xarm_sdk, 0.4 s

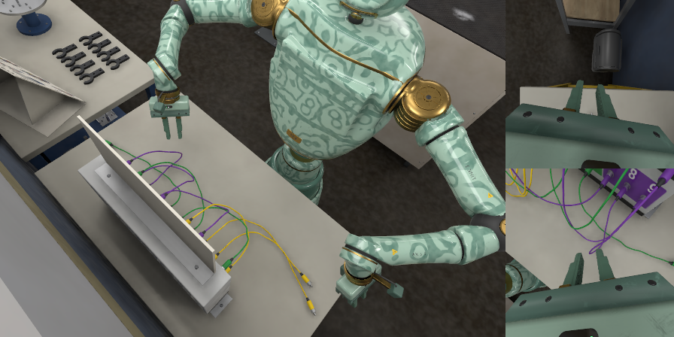R 423 -268 165, 26 32 -91, 78 -63 0, 24. L 401 438 141, 6 42 -90, 99 -15 -1, 25. Base. Camera 715 252 982, -41 -28 -87, -69 72 9
right.set_servo_cartesian([422.6, -267.9, 165.2, -179.8, -24.1, 51.0])
right.set_gripper_position(189)
left.set_servo_cartesian([401.3, 438.5, 141.3, -179.4, -25.3, 80.9])
left.set_gripper_position(190)
base.move(0.0, 0.0, 0.0)

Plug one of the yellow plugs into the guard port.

right.set_servo_cartesian([422.4, -268.8, 165.1, -179.8, -24.2, 50.9])
left.set_servo_cartesian([401.2, 437.8, 141.7, -179.4, -25.4, 80.8])
base.move(-1.0, -83.5, 0.0)
